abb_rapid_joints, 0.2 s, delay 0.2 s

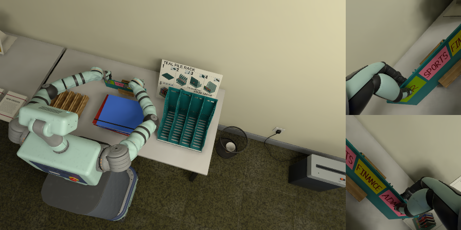R joints 62 27 -56 63 57 -73 70, 632 -123 125, -7 0 -100, 100 -1 -7, 0, tips 13 32 104, 18 42 105, 3 43 105. L joints 66 28 -64 61 62 -68 70, 635 112 126, -7 0 -100, -100 2 7, 0, tips 13 -33 104, 18 -43 105, 3 -44 104. Torso joints 301. Base. Camera -168 -496 1523, 43 7 -90, 26 -96 5
T_ROB_R: MoveAbsJ [61.9,27.4,-55.9,62.8,57.4,-72.9,70.2], vmax, fine, tool0;
T_ROB_R: g_MoveTo 0.0;
T_ROB_R: Set_thumb [12.9,32.1,104.3];
T_ROB_R: Set_index [17.9,42.1,105.4];
T_ROB_R: Set_middle [3.3,42.6,104.6];
T_ROB_L: MoveAbsJ [66.1,28.2,-63.6,61.0,61.8,-67.8,69.9], vmax, fine, tool0;
T_ROB_L: g_MoveTo 0.0;
T_ROB_L: Set_thumb [12.9,-33.2,103.7];
T_ROB_L: Set_index [18.2,-43.0,105.1];
T_ROB_L: Set_middle [3.1,-43.7,103.9];
Set_torso [301.1];
Set_base [0.0,0.0,0.0];

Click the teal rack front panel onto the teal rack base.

T_ROB_R: MoveAbsJ [66.1,33.8,-54.1,75.1,64.6,-84.5,77.0], vmax, fine, tool0;
T_ROB_R: Set_thumb [16.9,61.6,88.6];
T_ROB_R: Set_index [15.9,23.8,94.6];
T_ROB_R: Set_middle [4.3,33.2,99.6];
T_ROB_L: MoveAbsJ [69.9,35.4,-60.7,74.4,68.1,-79.4,76.5], vmax, fine, tool0;
T_ROB_L: Set_thumb [16.9,-60.6,89.0];
T_ROB_L: Set_index [15.9,-24.6,95.2];
T_ROB_L: Set_middle [4.5,-36.1,99.5];
